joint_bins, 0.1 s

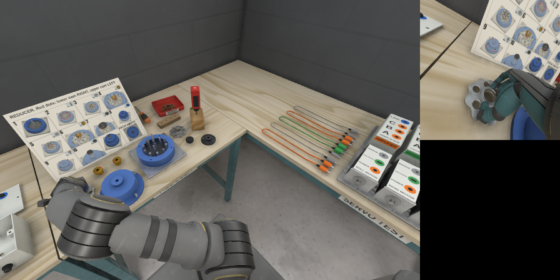R joints -52 55 -34 82 6 18 62, 599 243 8, 10 23 -97, 92 -40 0, 20, tips 13 16 91, 14 62 92, 5 37 58. Torso joints 515. Base. Camera 0 106 670, 52 -47 -71, -67 -75 0

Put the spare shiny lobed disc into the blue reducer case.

128 127 128 128 128 129 128 17 128 128 128 128 128 128 128 128 128 128 128 128 128
